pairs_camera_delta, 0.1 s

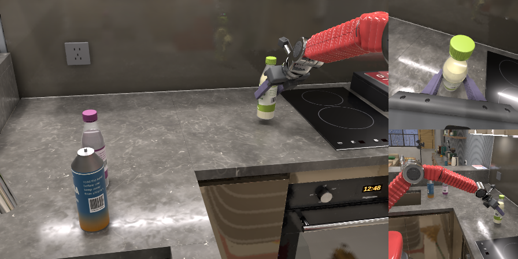R 248 -123 1338, -27 33 90, 93 -16 33, 59. Camera 1479, 1 -89 -45

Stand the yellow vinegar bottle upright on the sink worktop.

position x=-16 y=+1 z=-7 rotation rx=+0.0 ry=-0.4 rz=-0.2 grip=-10
